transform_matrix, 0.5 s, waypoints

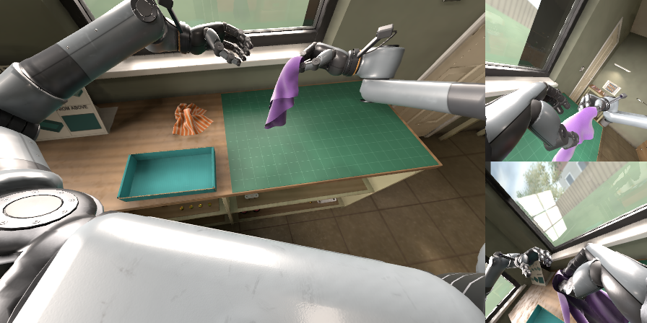R 602 -55 1149, -49 84 -24, 86 51 1, 0, tips 16 38 124, 24 49 125, 6 49 126, -13 48 121. L 582 97 1181, -25 -89 -38, -96 28 -4, 47, tips 16 -15 124, 26 -79 125, 6 -78 125, -15 -78 121. Base. Head 10 60. Camera 116 12 1415, 49 9 -87, 17 -98 0
right matrix: -0.134 0.860 -0.492 0.602 0.198 0.510 0.837 -0.055 0.971 0.015 -0.238 1.149; gripper: 0.000; thumb: 0.016 0.038 0.124; index: 0.024 0.049 0.125; middle: 0.006 0.049 0.126; ring: -0.013 0.048 0.121
left matrix: -0.142 -0.958 -0.248 0.582 -0.357 0.283 -0.890 0.097 0.923 -0.038 -0.382 1.181; gripper: 0.047; thumb: 0.016 -0.015 0.124; index: 0.026 -0.079 0.125; middle: 0.006 -0.078 0.125; ring: -0.015 -0.078 0.121
base: 0.000 0.000 0.000
head: 0.175 1.048

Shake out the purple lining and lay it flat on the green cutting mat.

right matrix: -0.166 0.903 -0.397 0.593 0.261 0.429 0.865 -0.065 0.951 0.040 -0.307 1.177; thumb: 0.019 0.055 0.118; index: 0.023 0.040 0.121; middle: 0.006 0.043 0.123
left matrix: -0.064 -0.983 -0.173 0.576 -0.300 0.184 -0.936 0.115 0.952 -0.008 -0.307 1.149; thumb: 0.017 -0.015 0.123; middle: 0.006 -0.079 0.124; ring: -0.016 -0.078 0.121
head: 0.172 1.046
